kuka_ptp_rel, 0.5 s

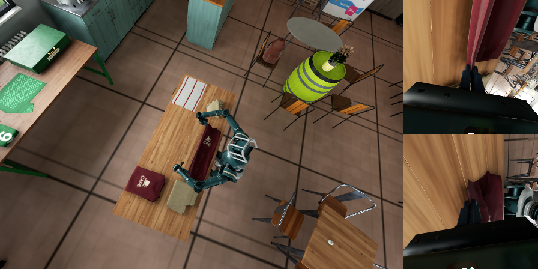R joints 95 38 -112 69 -62 107 -64, 441 -289 842, -61 -2 -79, -79 -4 61, 4. L joints 104 46 -127 76 122 -101 -66, 408 347 842, -61 -2 -79, -79 -4 61, 4. Torso joints 302. Base. Camera 430 604 2724, 1 -37 -93, -91 -39 15

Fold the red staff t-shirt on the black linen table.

R: PTP_REL {A1 -1.16, A2 -1.92, A3 0.06, A4 -3.76, A5 -0.10, A6 0.64, A7 -2.01}
R: GRIP(1.9)
L: PTP_REL {A1 -1.92, A2 -2.29, A3 0.39, A4 -4.22, A5 0.31, A6 -0.87, A7 -1.61}
L: GRIP(2.5)
